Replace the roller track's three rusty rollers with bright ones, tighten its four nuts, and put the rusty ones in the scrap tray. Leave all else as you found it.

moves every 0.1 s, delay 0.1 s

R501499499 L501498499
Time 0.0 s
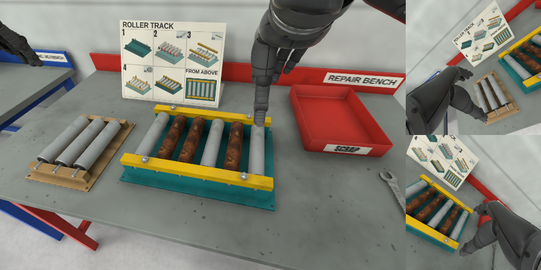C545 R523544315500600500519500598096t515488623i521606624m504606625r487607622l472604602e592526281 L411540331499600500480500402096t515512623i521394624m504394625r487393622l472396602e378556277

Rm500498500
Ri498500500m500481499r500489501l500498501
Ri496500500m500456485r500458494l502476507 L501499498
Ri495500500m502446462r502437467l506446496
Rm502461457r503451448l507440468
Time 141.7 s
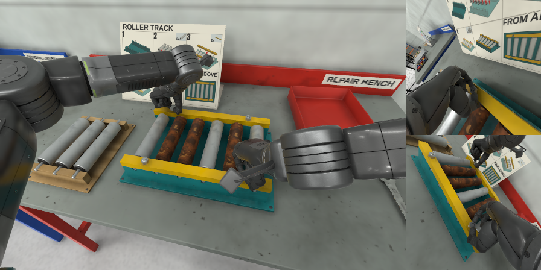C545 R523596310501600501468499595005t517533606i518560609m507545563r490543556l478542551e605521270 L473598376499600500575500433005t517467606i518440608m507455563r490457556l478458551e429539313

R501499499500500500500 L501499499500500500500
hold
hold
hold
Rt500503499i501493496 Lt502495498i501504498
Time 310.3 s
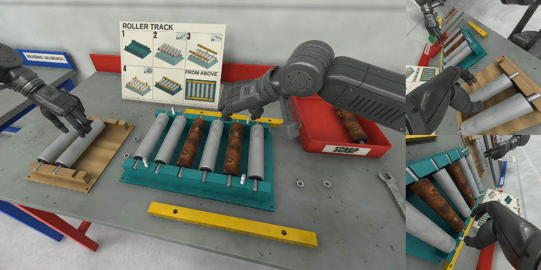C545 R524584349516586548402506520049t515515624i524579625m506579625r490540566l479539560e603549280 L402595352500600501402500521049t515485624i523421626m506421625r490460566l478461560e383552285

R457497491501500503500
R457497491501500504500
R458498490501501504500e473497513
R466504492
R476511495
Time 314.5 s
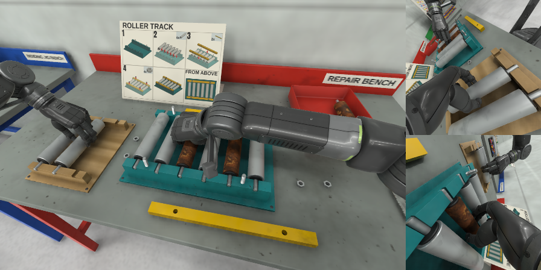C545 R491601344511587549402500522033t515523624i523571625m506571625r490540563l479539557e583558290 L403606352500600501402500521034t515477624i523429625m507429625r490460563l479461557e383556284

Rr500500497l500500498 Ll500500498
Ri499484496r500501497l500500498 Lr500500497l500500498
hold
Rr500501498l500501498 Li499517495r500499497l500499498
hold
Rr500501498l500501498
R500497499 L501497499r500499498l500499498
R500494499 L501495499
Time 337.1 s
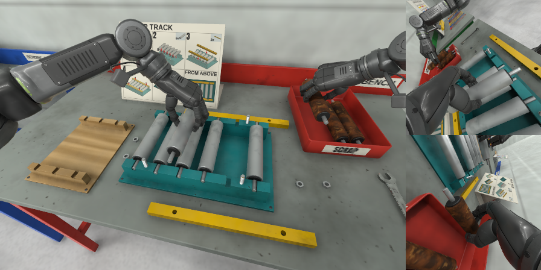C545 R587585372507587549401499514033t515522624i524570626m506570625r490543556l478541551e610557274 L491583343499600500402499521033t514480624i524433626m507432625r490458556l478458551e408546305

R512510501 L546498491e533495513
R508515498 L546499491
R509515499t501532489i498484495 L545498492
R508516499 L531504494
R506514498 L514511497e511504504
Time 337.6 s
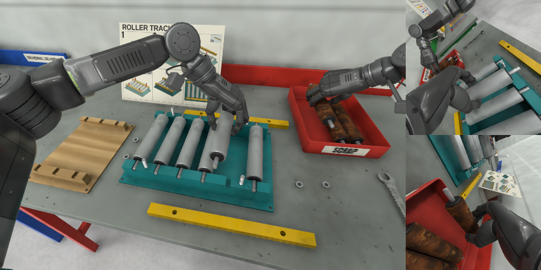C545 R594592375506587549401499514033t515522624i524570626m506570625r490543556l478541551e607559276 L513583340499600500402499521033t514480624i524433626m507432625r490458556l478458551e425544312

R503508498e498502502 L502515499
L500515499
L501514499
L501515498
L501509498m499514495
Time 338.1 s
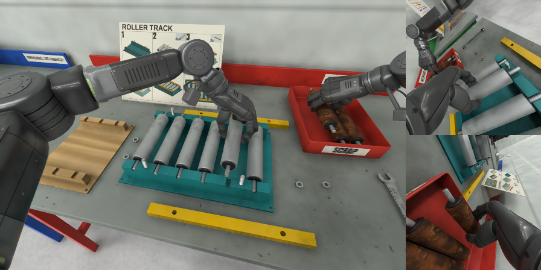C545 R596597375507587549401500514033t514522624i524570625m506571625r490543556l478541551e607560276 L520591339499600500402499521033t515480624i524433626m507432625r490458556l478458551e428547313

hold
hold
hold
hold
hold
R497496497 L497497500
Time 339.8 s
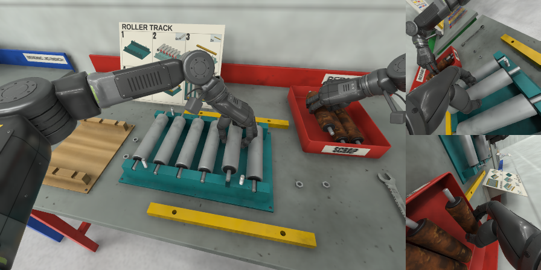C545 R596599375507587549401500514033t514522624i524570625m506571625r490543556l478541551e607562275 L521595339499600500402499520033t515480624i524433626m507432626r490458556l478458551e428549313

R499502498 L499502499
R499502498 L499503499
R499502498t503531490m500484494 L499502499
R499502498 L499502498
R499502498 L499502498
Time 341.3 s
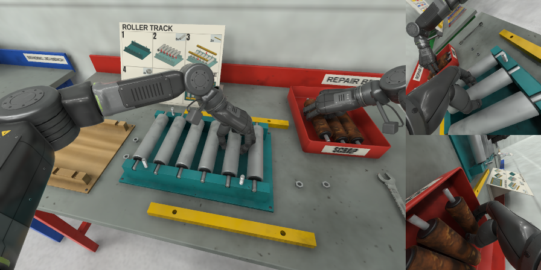C545 R597607375507587549401500514033t515522624i524570625m506570625r490543556l478541551e607566275 L521602339500600500402500520033t515480624i524433626m507432626r490458556l478458551e428553313

hold
R499497498
hold
hold
hold
R499499498 L499497500501499500500
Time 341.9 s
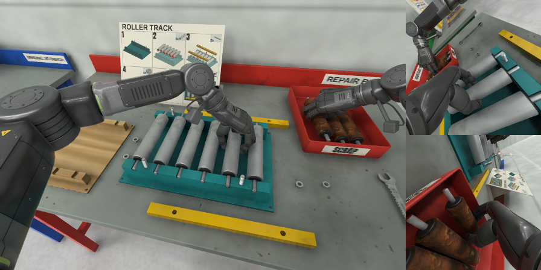C545 R596606375507587549401500514033t515522624i524570625m506570625r490543556l478541551e607565275 L521601339500600500402500520033t515480624i524432626m506432626r490458556l478458551e428552313

R500500498
R500502498
R499501499 L499498499
R498501499
R499500499
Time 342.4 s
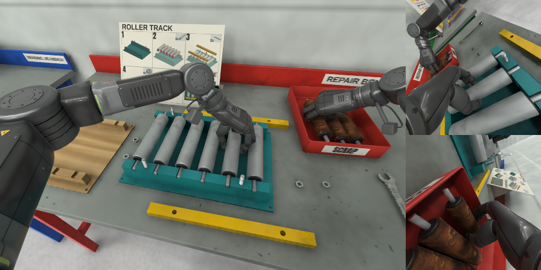C545 R596608375507587549401500514033t515522624i524570625m506570625r490543556l478541551e607566275 L520601339500600501402500520033t515480624i524433626m505432626r490458556l478458551e427552313

R500501498
R500501498
R500502499
R500503499t504532490i497483495
R501503498
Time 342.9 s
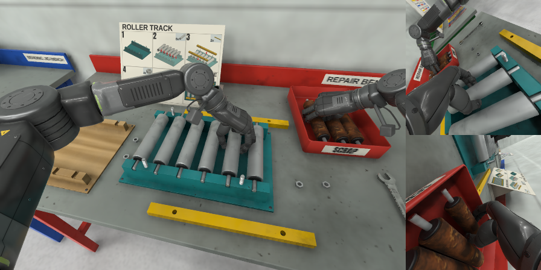C545 R597610375507587549401500514033t515522624i524570625m506571625r490543556l478541551e606567276 L521601339500600501402500519033t514480624i524432626m505432626r490458556l478458551e427552313

R499496498 L499498499500500500500
R500496498
hold
hold
hold
hold
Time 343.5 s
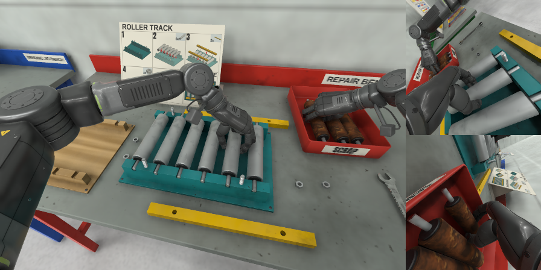C545 R597610375507587549401500514033t516522625i523570625m506570625r490543556l478541551e606567276 L521601339500600501402500520033t515480624i524432626m505432626r490458556l478458551e427552313

hold
R499500498t502524493i499487497m500488496 L499500499t503476494i498515495m500510496
Rt500508498i499496499m500496499 Lt501492499i500505499m500504499
Rt500499500i500501500m500501500 Lt500501500i500499500m500499500
R500499499t500499500m500501500 Lt500501500i500499500m500499500
Rt501498500i500501500m500501500 Lt500501500i500499500m500498500
Rt501498500i500502500m500501500 Lt500502500i500499500m500498500
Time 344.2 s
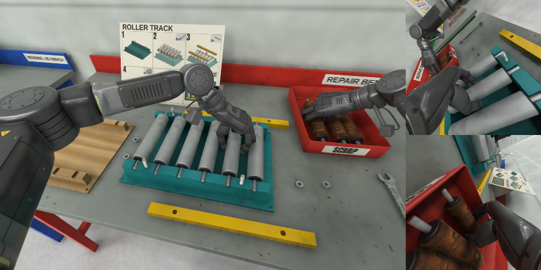C545 R597610375507587549401500514037t515521625i524572626m506572625r490543556l478541551e606567276 L521601339500600501402500519036t514482624i524430626m506431626r490458556l478458551e428553313

Rt500493500i500505500m500505500r500499501l500499501 Lt500505500i499494499m500493499r500501501l500501501
Rt500493500i500506500m500506500r500499502 Lt501506500i499489499m500489499r500503503l500500503
Rt500493500i500503500r500500505l500499504 Lt501502500i500492499m501488498r500501506l500501504
Ri500500499m500501500r500499504 L502499499i500497500m501488499r500501505l501503504
R500499498i500499500r500499507l501499506 L502498499t501500500i500501500m501487500l501502504
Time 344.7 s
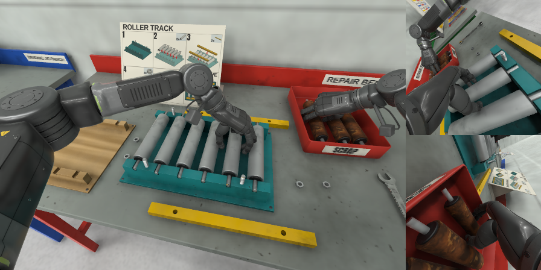C545 R597610375507587549401500514047t514517624i524579626m506578625r490542558l478540552e606567276 L520602339500600501402500519047t515486624i523420626m506427624r490460560l478459554e428553314

R500492499t501496500i500499500 L503493498m501487501r500500502l501501504
R500485499r500499504l501499504 L503486497m500487502r500500502
R500480499t501501500m500499500l500500502 L503481497m500488502r500500502
R500479498t500503500 L501479497r500500502l500500501
R497476496 L499471496m500504500
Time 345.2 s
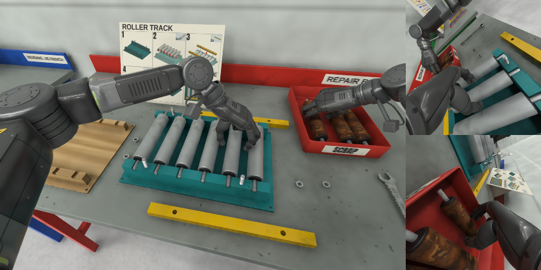C545 R597606375507587549401500514050t515513624i524577626m506578625r490540565l479539559e606565276 L520598339500600501402500519052t515485624i523421626m507415625r490460564l479461559e428551313

R495471494 L498466493500499500500m500508500e499481498
R495468493 L497474489500493500500
R494470493500501500500 L496489485500487500500t500499500i500501500m500501500
R488479497499506502500 L496498483500484500500m500501500
R480489501497512503500 L497499484500484499500t500494500i500503500m500503500r500500499l500500499
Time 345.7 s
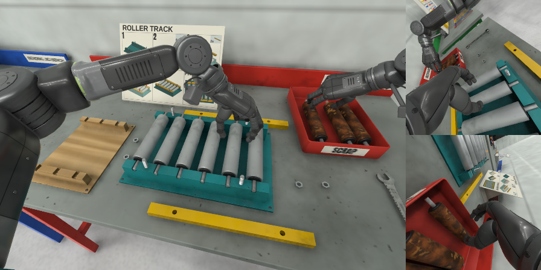C545 R595592373507587549401500515047t515516624i524577626m506577625r490540566l479539560e609560274 L520586335500600501401500510050t515485624i523421626m507420625r490460566l479461560e424543312

R476496503497515504500 L497499484500484499500t500499500i500501500m500501500r500500501l500499500
R476496503497516505500e503498498 L497499483500484500500m500502500r500500501l500499500
R477496502497516505500 L496498483500484500500m500501500l500500501
R477495502497515505500i500499500m500499500 L497499483500484500500e494483494
R476495503498515505500t500501500 L496499483500483500500
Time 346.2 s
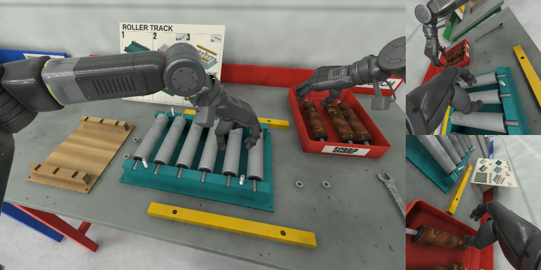C545 R585589374512590542408494539047t515516624i524577626m506577625r490540566l479539560e611559273 L518585327500600501402500481047t515484624i523423626m506422625r490460566l479461560e418537309

R476496503498516505500 L496499483500483500500
R476497503497516505500 L496499483500483500500l500500499
R477495503497516505500m500501500 L496499483500484500500
R477494503497516505500 L496499483500484500500
R478494503497515505500i500501500 L496499483500484500500i500501500m500501500
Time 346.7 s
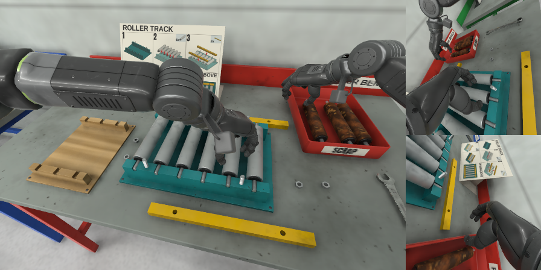C545 R574588376515593534422490562045t515516624i524576626m506576625r490540566l479539560e609557275 L517586319500600501411500455047t515484624i523423626m506422625r490460566l479461560e417530307

R478495503497515505500 L496499483500484500500
R477496503497516505500i500500499m500499500 L496500483500483500500e510487499
R476496503497516504500i500499500e486490511 L497500483500483500500
R476496502497516504500 L497499483500483500500
R477496502497516505500 L498499483499484500500t500499500
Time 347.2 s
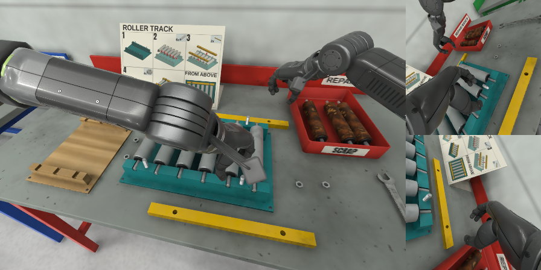C545 R562586378514596524443488582045t515517624i524577625m506577625r490540566l479539560e603553279 L515586310500600501428501431046t515484624i523423626m506423625r490460566l478461559e421524306

R477495502497516505500 L497498483500484500500
R478496502497516505500 L497499483500484500500
R479496503497516505500 L497499483500484500500i500501500m500501500
R478496503497516505500 L497500482500484501500
R477495503497515504500 L497499483500484501500e525486498
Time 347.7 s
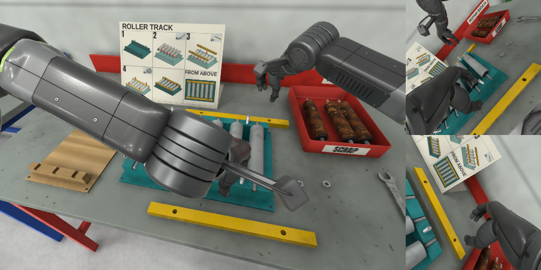C545 R549584379511598513473490596045t515517624i524576626m506576625r490540566l479539560e594549285 L513585301500600501454501411045t515483624i523424626m506423625r490460566l478461559e430519306

R477495504497515504500 L497499483500483500500
R478496504497516504500 L497501484500485500500i500499500
R478497503496516505500 L498512488500490500500
R479496503497516505500 L499522493
R479496503497515504500 L499528496
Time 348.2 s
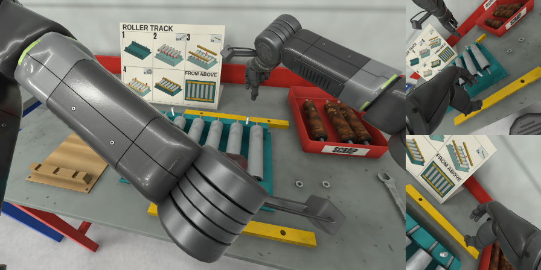C545 R537582382505600505502495600045t515517624i524576626m506576625r490540566l479539560e579546291 L512588293500600501478501402045t515483624i523424626m506424625r490460566l478461559e443515306

R479499502497514504500 L499529496
R486511502498509503500e478501504 L499529495e513516507
R494525502500504501500 L500527495
R499532502 L501517496
R497533501
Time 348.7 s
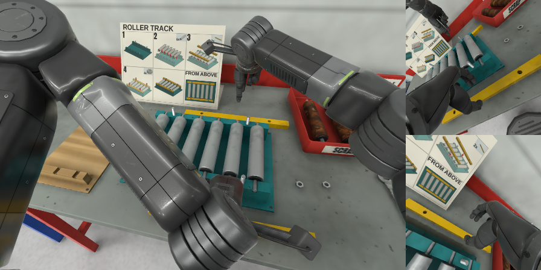C545 R529587383500600500522500598045t515517624i524576626m506576625r490540566l479539560e568547293 L512603291500600501479501402045t515483624i523423626m506424625r490460566l478461559e451523310

R497532500
R496531500
R498519500
hold
hold
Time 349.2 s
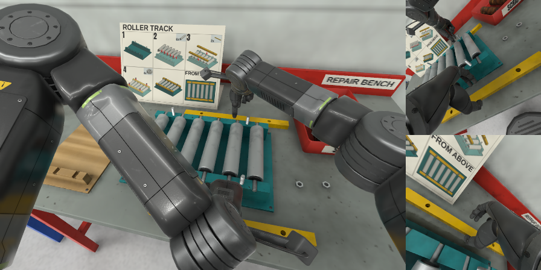C545 R527603384500600500522500598045t515517624i524576626m506576625r490540566l479539560e566555294 L512605291500600501479501402045t515483624i523423626m506424625r490460566l478461559e451524311

L500499499
hold
hold
R501499499
R502500499 L501500499
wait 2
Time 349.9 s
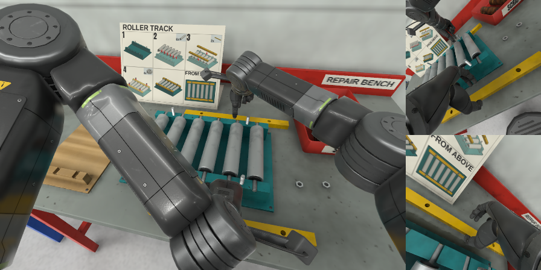C545 R528603384500600500522500598045t515517624i524576626m506576625r490540566l479539560e567556293 L512605291500600501479501402045t515483624i523423626m506424625r490460566l478461559e451524311

hold
R498506500 L498504499
R497513502 L497509498
R498514502 L497510498
R500509500 L499508499
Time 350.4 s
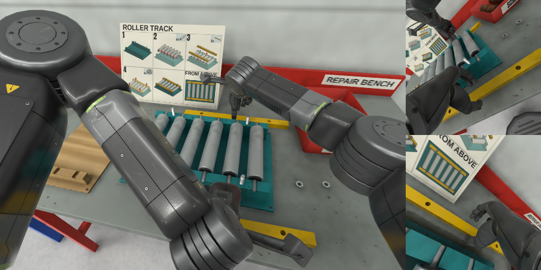C545 R527606385500600500522500598045t515517624i524576626m506576625r490540566l479539560e565557294 L511607291499600501479501402045t515483624i523423626m506424625r490460566l478461559e452526311

R500508499 L500508499
R500508499 L501508499
R500507499 L500507499
R500506498 L500507499
R500504498 L500504499
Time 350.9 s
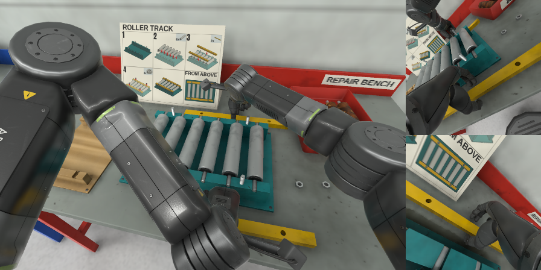C545 R527612385500600500522500598045t515517624i524576626m506576625r490540566l479539560e564560293 L511612291500600501479501402045t515483624i523423626m506424625r490460566l478461559e453530312

L500501499
R500499499
Rt500503500i500497500m500497500 Lt500498500i500503500m500503500
Rt500505500i500495500m500495500 Lt500495500i500505500m500505500
Ri500495500m500495500 Li500505500m500505500
Rt500504500i500494500m500495500 Lt499496500i500506500m500505500
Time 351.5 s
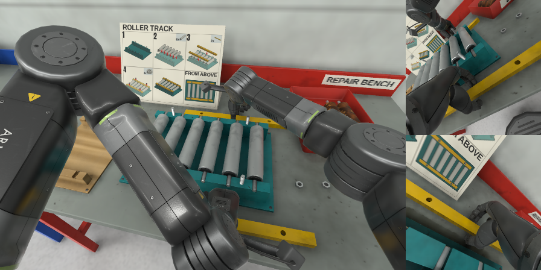C545 R527613385500600500522500598040t515519624i524573626m506574625r490540566l479539560e564561293 L511613291500600501479501402040t516481624i523426626m506427625r490460566l478461559e454531313

Rt500504500i500494500m500495500 Lt499497500i500506500m500505500
Rt500504500i500494500m500495500 Lt500497500i500506500m500505500
Rt500504500i500494500m500495500 Lt500496500i500506500m500505500
Rt500504500i500494500m500495500 Li500501500m500501500
Rt500504500i500499500m500495500 Lt500496500
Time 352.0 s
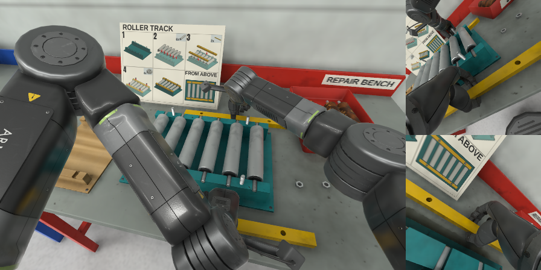C545 R527613385500600500522500598025t515525624i524565626m506566625r490540566l479539560e564561293 L511613291500600501479501402027t515476624i524434626m506434626r490460566l478461559e454531312

Rt500505499i499496499m500497499 Lt500496500
Rt501517495i498490496m499492496r500501498l500500498 Lt500499500
Rt502527490i498484494m499487493r500500497 Lt501490498i499508498m500506498r500500499
Rt503530488i498483494m499486493r500500497l501500497 Lt502479493i499514496m499512495r500500497l501500497
Rt503530488i498483494m500485493r500500497 Lt503471488i498517494m499516493
Ri497483494m500486494r500500497l501501498 Lm499514494r500500497
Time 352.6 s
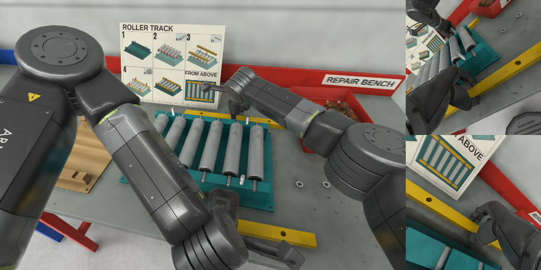C545 R527613385500600500522500598020t515528624i524563625m506563625r490540563l479539557e564561293 L511613290500600501479501402021t515471624i524436625m506436625r490460564l479461558e454531312

Rt503530489r500500497l500500498 Lt503471489i498517494m499515494r500500497l501500498
Rr500500497l500500498 Lr500500497l500500498
Lr500500497l500500498
Rr500501497l500501498 Lr500500497l500500498
hold
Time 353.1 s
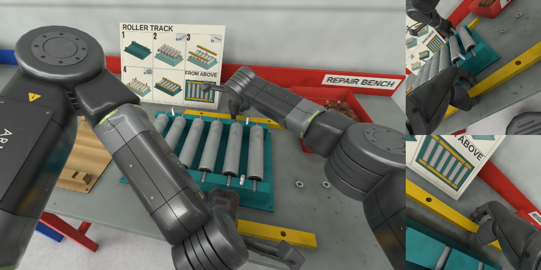C545 R527613385500600500522500598020t516528624i524563625m507563625r490540559l479540554e564561293 L511613291500600501479501402020t515471624i525436625m506436625r490460560l479461554e454531312

Lm500514494r500499498l500499498
Rr500501499l500501499
hold
Lt503470488r499499499l500499499
R500494499r499501499l500501499 L501495499e498494499
R499491499 L501491499
R500487499 L501488499r500499499l500499499
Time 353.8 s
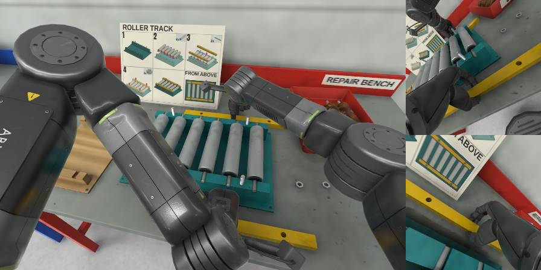C545 R527613385500600500522500598020t516528624i524563626m507563625r490542556l478542551e564561293 L511612291499600501479501402020t515471624i525437625m507436625r490459557l478459551e454530312

R501485498 L500488498
R501474499 L500484499
R500465499e498481502 L500481500
R499460498 L500480500
R500461498 L500481499
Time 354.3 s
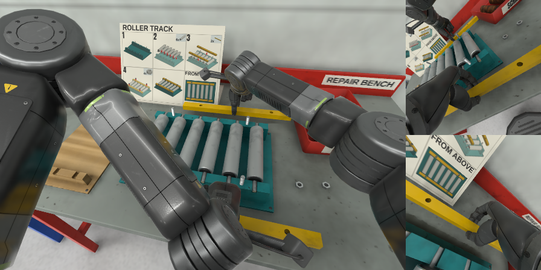C545 R527601385500600501522499598020t515528624i524562626m507563625r490542556l478542551e565555293 L511605291499600501479501402020t515471624i525437625m507436625r490458556l478458551e451526311

R500461498 L501481499
R498464497 L501481499e492487495
R490477491 L500481500
R481490484 L500481500
R475497481 L500482499
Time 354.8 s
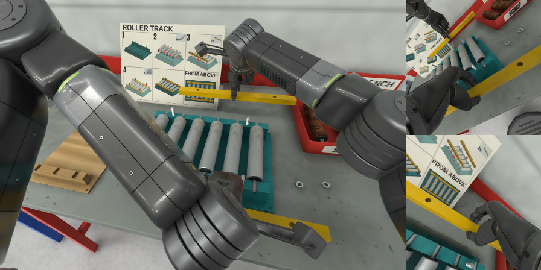C545 R524586383500600500522500598020t515528624i524562626m507563625r490542556l478542551e564547293 L511597291499600501479501402020t515471624i525437625m507436625r490458556l478458551e448519308

R473496482e493496500 L500483499
R473495482 L500488499
R473495483
R474497482
R475497483 Lt505470488i496516494r500499500
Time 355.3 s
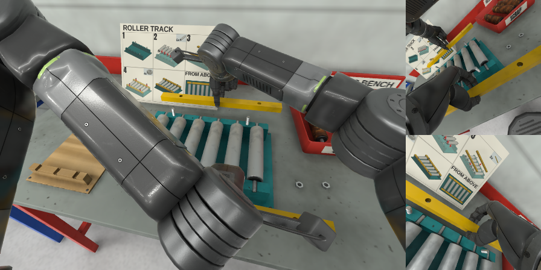C545 R510586375500600501522499598020t515528624i524562626m507563625r490542556l478542551e562546294 L511592291500600501479501402020t515471624i525437625m507436625r490458556l478458551e445516307

R484499488
R493501494
R500504497499500500500
R500504497
R500502498
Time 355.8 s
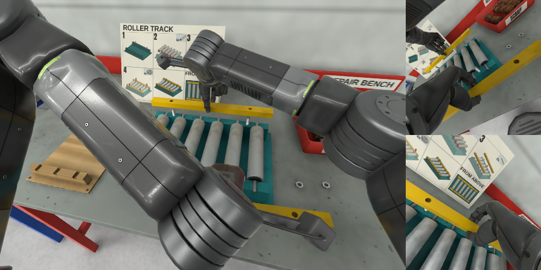C545 R504588371500600500522500598020t515528624i524562626m507563625r490542556l478542551e559547294 L511592291500600501479501402020t516472624i523436625m506437625r490457556l478458551e445516307

R500499498
hold
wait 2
Rt504530488m498485493r500501500
Lt502470488
hold
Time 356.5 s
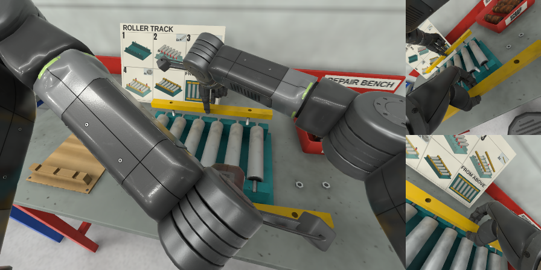C545 R504589370500600500521500598020t515528624i524562626m507563625r490543556l478542551e559547294 L511592291500600501479501402020t516472624i523436625m506437625r490457556l478458551e445516307

hold
hold
R500498500
hold
R500498500
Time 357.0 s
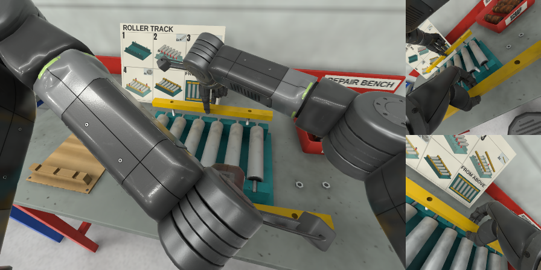C545 R504589371500600500522500598020t516528624i524563626m506563625r490543556l478542551e559547294 L511592291500600501479501402020t516472624i523436625m506437625r490457556l478458551e445516307

R500498499
R500500499
R500502499e501500500
R501503499
R501502499
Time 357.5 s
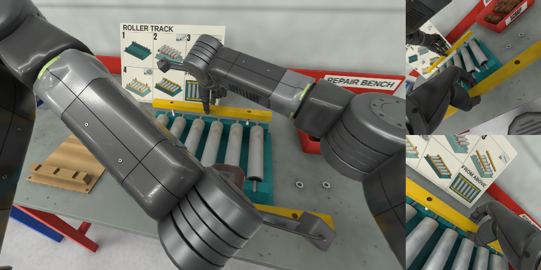C545 R503590371500600500521500598020t516528624i524563626m506563625r490543556l478542551e558547294 L511591291500600501479501402020t516472624i523436625m506437625r490457556l478458551e445516307

R501501499 L501497499500500500500
R501501498 L501497498
R501502498 Le500498499
R501502498 Lt501470488i499516495m499513495
R500502498
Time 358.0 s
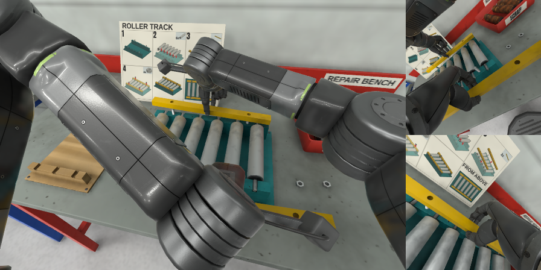C545 R503592371500600500521500598020t516528624i524563626m506563625r490543556l478542551e559548294 L511591291499600501479500402020t516472624i523436625m506437625r490457556l478458551e445516307

R500503498
R500502499
R500501499 Lt504470488m500515493
R500500498
R500501498
